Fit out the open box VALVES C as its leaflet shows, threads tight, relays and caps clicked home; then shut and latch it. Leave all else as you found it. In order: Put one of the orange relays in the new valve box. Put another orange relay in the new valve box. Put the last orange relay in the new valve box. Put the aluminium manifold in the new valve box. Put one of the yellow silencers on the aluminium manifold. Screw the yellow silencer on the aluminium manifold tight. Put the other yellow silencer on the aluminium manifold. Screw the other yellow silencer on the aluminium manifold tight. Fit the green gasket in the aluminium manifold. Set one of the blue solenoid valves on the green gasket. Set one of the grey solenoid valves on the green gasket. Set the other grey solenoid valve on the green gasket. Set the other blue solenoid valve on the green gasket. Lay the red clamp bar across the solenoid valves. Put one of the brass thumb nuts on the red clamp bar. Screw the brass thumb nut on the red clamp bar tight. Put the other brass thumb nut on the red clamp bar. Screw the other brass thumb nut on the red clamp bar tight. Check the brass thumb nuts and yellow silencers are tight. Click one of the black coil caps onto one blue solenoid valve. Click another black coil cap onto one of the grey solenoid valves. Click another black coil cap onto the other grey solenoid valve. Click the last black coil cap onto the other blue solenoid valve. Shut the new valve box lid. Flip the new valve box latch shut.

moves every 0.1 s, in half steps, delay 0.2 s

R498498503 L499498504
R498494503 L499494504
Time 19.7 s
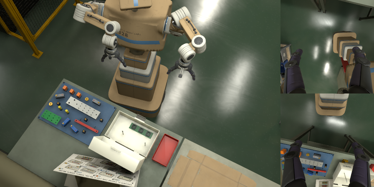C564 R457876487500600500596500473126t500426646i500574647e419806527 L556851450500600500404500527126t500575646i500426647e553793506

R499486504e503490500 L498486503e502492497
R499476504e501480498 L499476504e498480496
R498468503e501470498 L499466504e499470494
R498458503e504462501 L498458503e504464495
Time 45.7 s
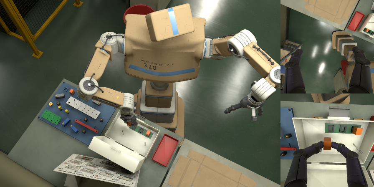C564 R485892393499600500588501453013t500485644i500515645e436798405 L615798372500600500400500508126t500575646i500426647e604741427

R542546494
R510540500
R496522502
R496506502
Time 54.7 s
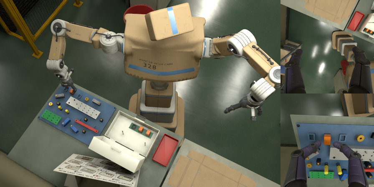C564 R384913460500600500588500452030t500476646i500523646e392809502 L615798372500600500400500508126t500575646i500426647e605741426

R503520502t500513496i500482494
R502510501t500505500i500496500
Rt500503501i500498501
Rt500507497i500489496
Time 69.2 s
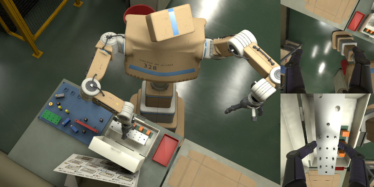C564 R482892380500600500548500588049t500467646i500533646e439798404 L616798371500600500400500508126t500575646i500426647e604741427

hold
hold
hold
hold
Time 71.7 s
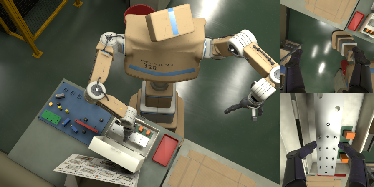C564 R482901379498600502548499588049t500467646i500533646e444804403 L615798372500600500400500508126t500575646i500426647e604741427

R499504502
R499504502
R499504504
R499504504
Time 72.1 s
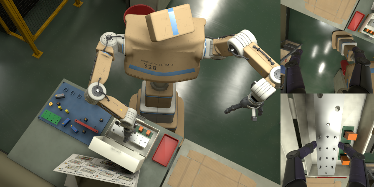C564 R482903379498600502548499588049t500467646i500533646e444806403 L615798372500600500400500508126t500575646i500426647e604741427

R499504502
R499506502
R498506503
R499504504
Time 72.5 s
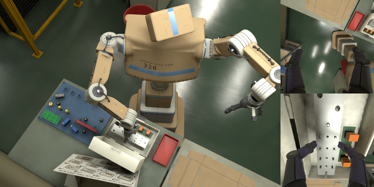C564 R482906379498600502548499588049t500467646i500533646e445807402 L615798372500600500400500508126t500575646i500426647e604741427

R500504503
R500504503
R499504502
R499504502
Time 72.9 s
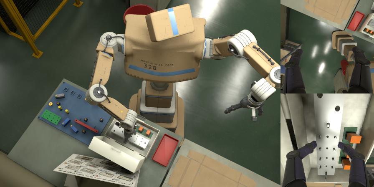C564 R482908379498600502548499588049t500467646i500533646e445809402 L615798372500600500400500508126t500575646i500426647e604741427

R499504504
R499504504
R499504502
R499504502
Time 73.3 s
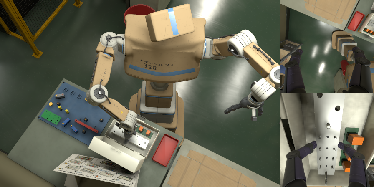C564 R482910379498600502548499588049t500467646i500533646e446811402 L615798372500600500400500508126t500575646i500426647e604741427

R499504504
R499506504
R499502502
hold
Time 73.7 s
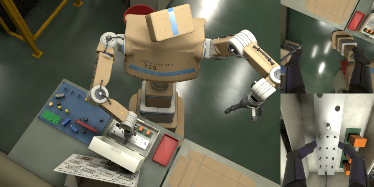C564 R482913379498600502548499588049t500467646i500533646e446812403 L615798372500600500400500508126t500575646i500426647e604741427

hold
R500498503t500522494i500468489
Rt500508499i500488498
Rt500499500i500501500
Rt500497500i500503500
Rt500496500i500504500
R498498503
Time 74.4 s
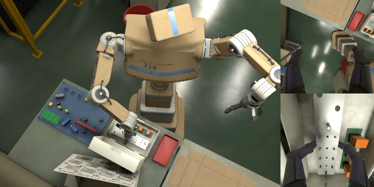C564 R482914379498600502548500588052t500466646i500534646e447813403 L615798372500600500400500508126t500575646i500426647e604741427

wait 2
Ri500501500
hold
R499492502
R499468502
R495442506
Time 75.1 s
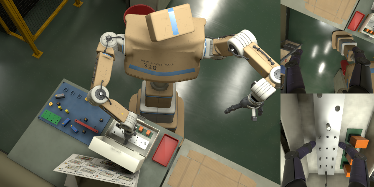C564 R482914379498600502548499588059t500462646i500537646e447813403 L615798372500600500400500508126t500575646i500426647e604741427

R472426517
R445424526t500506500i500494500e436442515
R418452539t500512500i500488500e420456527
R399482547t500512500i500488500
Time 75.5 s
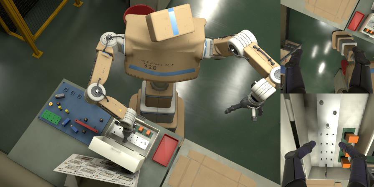C564 R480903380498600501548500588059t500462646i500538646e441806403 L616798372500600500400500508126t500575646i500426647e604741427

R391494551t500511500i500488500
R391498551501500498500t500508498i500489497
R393500549t500504500i500496500
R390500552500500500500t500509498i500488497
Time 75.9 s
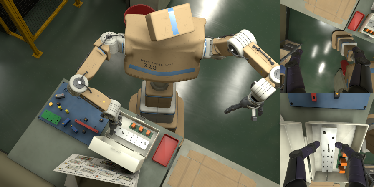C564 R459897389498600501548500588036t500474646i500526646e421800412 L615798372500600500400500508126t500575646i500426647e604741426

R394502551t500517494i500477491
R394506551t500503499i500495499
R397506547500500500500t500493502i500509503
R394506548
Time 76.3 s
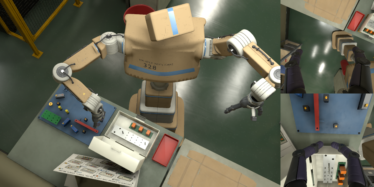C564 R435898400499600501547500588011t500485644i500513643e401800430 L615798372500600500400500508126t500575646i500426647e604741426

R395506549
R394508551
R393508549
R394506551499500502500
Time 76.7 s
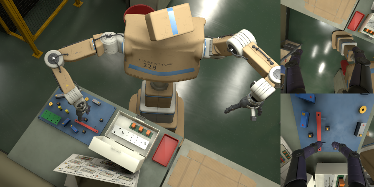C564 R412900410500600501547499588025t500479645i500520646e390803450 L615798372500600500400500508126t500575646i500426647e604741426

R402506547
R414508541500500500500
R441514528
R472518514
